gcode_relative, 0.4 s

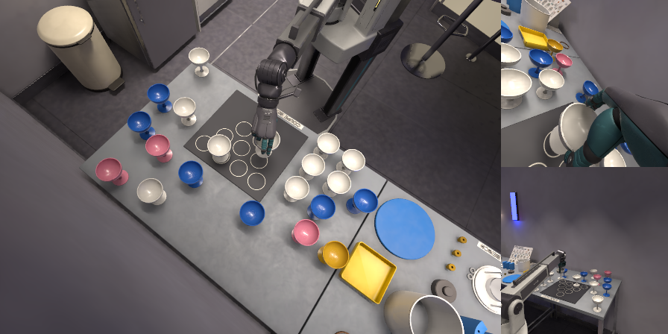R 652 433 187, -1 2 -100, 62 79 1, 81, tips 15 -1 122, 24 96 121, 6 94 123, -8 28 65, -17 31 56. Base. Camera 940 718 981, -22 -27 -94, -85 52 5

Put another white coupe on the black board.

G91 G1 X39.7 Y-64.9 Z-36.8 A0.2 B0.1 C-0.4 S66.3
